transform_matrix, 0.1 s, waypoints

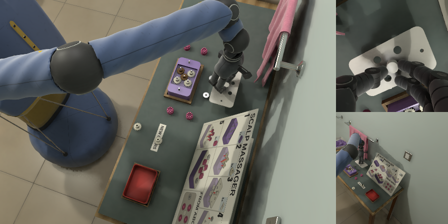R 824 300 91, -1 -1 -100, -34 -94 1, 14, tips 0 -19 177, 15 19 178, -15 16 177. Camera 942 -238 1114, -23 30 -93, 87 48 -5
matrix: 0.939 -0.343 -0.006 0.824 -0.343 -0.939 -0.007 0.300 -0.004 0.009 -1.000 0.091; gripper: 0.014; thumb: 0.000 -0.019 0.177; index: 0.015 0.019 0.178; middle: -0.015 0.016 0.177

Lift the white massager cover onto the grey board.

matrix: 0.936 -0.351 0.003 0.833 -0.351 -0.936 -0.005 0.302 0.004 0.004 -1.000 0.059; gripper: 0.000; thumb: 0.000 -0.015 0.176; index: 0.015 0.013 0.176
